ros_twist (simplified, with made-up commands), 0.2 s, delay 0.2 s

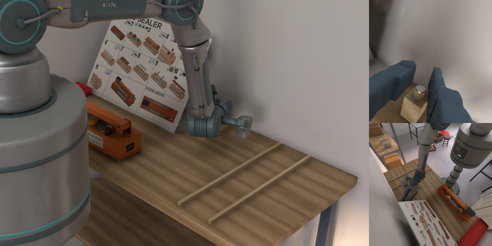R 765 132 74, 83 51 -24, 52 -85 -1, 22. Base. Camera -418 -1043 895, 58 67 -47, 77 -64 4

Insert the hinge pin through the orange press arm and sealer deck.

twist: {linear: {x: -0.001, y: 0.003, z: -0.014}, angular: {x: 0.00, y: 0.00, z: 0.00}}
gripper: {position: 0.025}
cmd_vel: {linear: {x: 0.000, y: 0.000}, angular: {z: 0.00}}
